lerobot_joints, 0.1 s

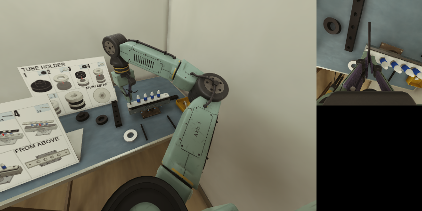R joints 52 107 -72 100 110 -104 27, 696 5 145, 0 0 -100, 44 -90 0, 4. Torso joints 618. Base. Head -16 43. Camera 236 -23 493, 70 -20 -68, -28 -96 0
{"j1.pos": 52.5, "j2.pos": 106.8, "j3.pos": -71.9, "j4.pos": 100.0, "j5.pos": 110.4, "j6.pos": -104.2, "j7.pos": 26.8, "grip.pos": 3, "t1.pos": 618.3, "forward.pos": 0.0, "left.pos": 0.0, "turn_left.pos": 0.0, "pan.pos": -16.1, "tilt.pos": 42.9}

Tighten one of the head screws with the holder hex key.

{"j1.pos": 52.4, "j2.pos": 107.0, "j3.pos": -71.8, "j4.pos": 100.4, "j5.pos": 110.5, "j6.pos": -104.0, "j7.pos": 0.8, "grip.pos": 0, "t1.pos": 618.0, "forward.pos": 0.0, "left.pos": 0.0, "turn_left.pos": 0.0, "pan.pos": -16.1, "tilt.pos": 42.9}
